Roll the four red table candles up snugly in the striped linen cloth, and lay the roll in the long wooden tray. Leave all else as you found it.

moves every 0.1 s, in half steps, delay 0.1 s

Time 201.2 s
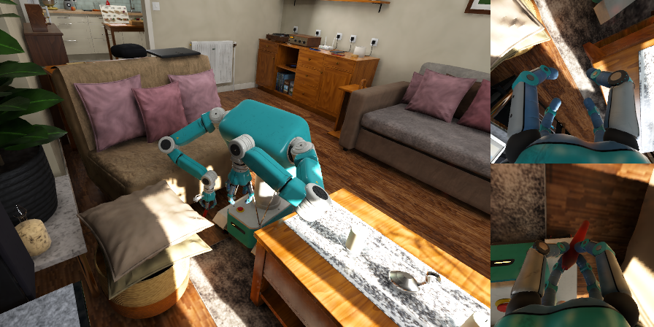C532 R465756542494600507501493600015t500485622i514500622m500514622r485500622e412673568 L509656445500600500556500583059t500536623i536500623m500464623r463500623e569634411

R503500499i472502480r529502480e496450445
Ri472502480r529502480e503452443
Ri472502480r529502480e508452441
Ri472502480r529502480e514454441
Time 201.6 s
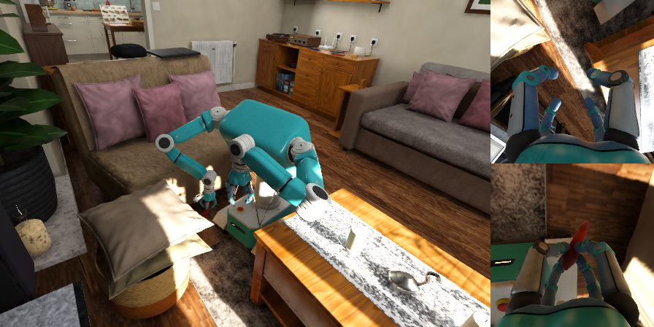C532 R465756542494600506501494600015t500485622i514500622m500514622r485500622e412663553 L509656445500600500556500583059t500536623i536500623m500464623r463500623e569634411

R500500500i472502480r529502480e512464457
Ri472502480r529502480e503484486
Ri472502480r529502480
Ri472502480r529502480
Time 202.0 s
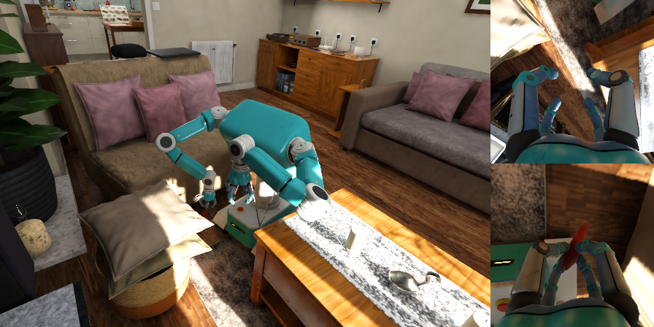C532 R465756542494600507501493600015t500485622i514500622m500514622r485500622e415655542 L509656445500600500556500583059t500536623i536500623m500464623r463500623e569634411

Ri472502480r529502480
Ri472502480r529502480
R492512505505500504500i472502480r529502480
R477528515511500511500i472502480r529502480e492528527
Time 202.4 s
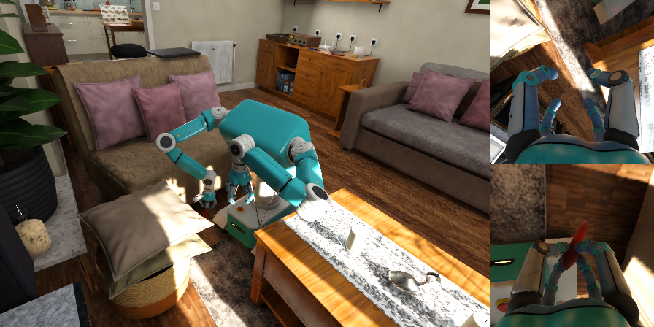C532 R465756542494600507501493600015t500485622i514500622m500514622r485500622e415655542 L509656445500600500556500583059t500536623i536500623m500464623r463500623e569634411

R467538519514500514500i472502480r529502480e490540537
R464540521513500516500i472502480m499473481r529502480e495540536
R465538519513500516500i472502480m499473481r529502480e501532524
R465538519516500515500t500518488i472502480m499473481r529502480
